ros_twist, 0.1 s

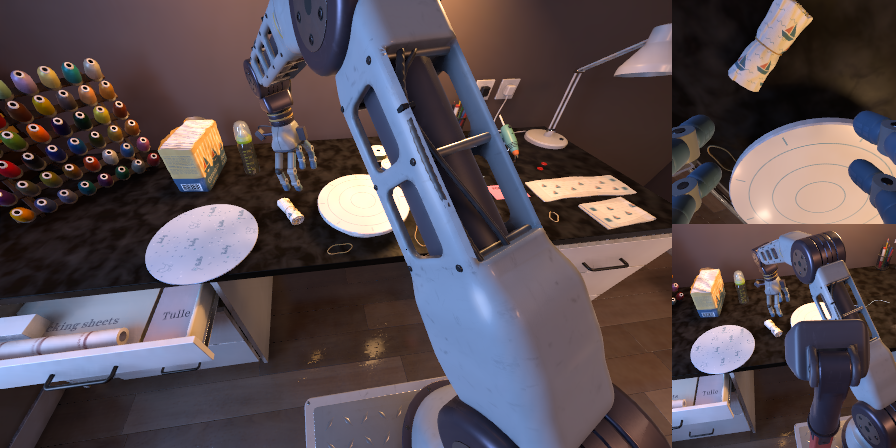R 917 198 151, -9 -18 -98, 91 -42 0, 92, tips 18 -54 147, 18 54 146, -18 54 146, -18 -54 146. Camera 317 179 554, 70 -10 -71, -14 -99 0

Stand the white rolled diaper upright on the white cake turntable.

twist: {linear: {x: 0.072, y: 0.166, z: -0.131}, angular: {x: -0.12, y: 0.04, z: -1.30}}
gripper: {position: 0.091}
thumb: {thumb_x: 0.000, thumb_y: 0.000, thumb_z: 0.000}
index: {index_x: 0.000, index_y: 0.000, index_z: 0.000}
middle: {middle_x: 0.000, middle_y: 0.000, middle_z: 0.000}
ring: {ring_x: 0.000, ring_y: 0.000, ring_z: 0.000}
